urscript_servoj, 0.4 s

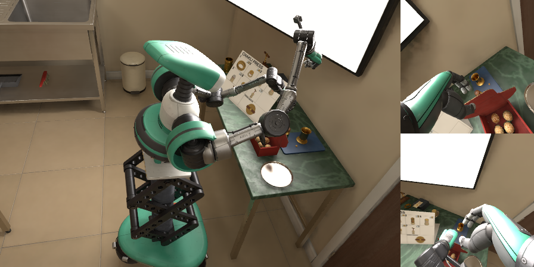R joints 111 4 -47 62 60 -96 60, 571 65 1315, 0 42 -91, 100 -1 0, 30, tips 15 25 124, 24 69 125, 7 69 125, -10 40 66, -21 39 60. L joints 58 15 -28 97 19 -99 28, 605 113 1028, 7 0 -100, -100 4 -7, 32, tips 15 -23 125, 24 -70 125, 6 -71 125, -10 -40 66, -21 -39 60. Torso joints 246. Base. Camera -182 -894 1920, 24 69 -68, 96 -25 10
servoj([1.9418, 0.0620, -0.8160, 1.0767, 1.0516, -1.6735, 1.0418]) # right
rq_move(177) # right
set_thumb([0.015, 0.025, 0.124]) # right
set_index([0.024, 0.069, 0.125]) # right
set_middle([0.007, 0.069, 0.125]) # right
set_ring([-0.010, 0.040, 0.066]) # right
set_little([-0.021, 0.039, 0.060]) # right
servoj([1.0170, 0.2609, -0.4829, 1.6991, 0.3387, -1.7250, 0.4810]) # left
rq_move(170) # left
set_thumb([0.015, -0.023, 0.125]) # left
set_index([0.024, -0.070, 0.125]) # left
set_middle([0.006, -0.071, 0.125]) # left
set_ring([-0.010, -0.040, 0.066]) # left
set_little([-0.021, -0.039, 0.060]) # left
set_torso([0.246])
set_base([0.000, 0.000, 0.0000])

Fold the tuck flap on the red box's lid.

set_thumb([0.015, 0.024, 0.124]) # right
set_index([0.024, 0.068, 0.125]) # right
servoj([0.9318, 0.2725, -0.5029, 1.6897, 0.3070, -1.6299, 0.4902]) # left
rq_move(169) # left
set_index([0.024, -0.071, 0.125]) # left
set_middle([0.007, -0.070, 0.126]) # left
set_base([0.000, 0.000, -0.0007])
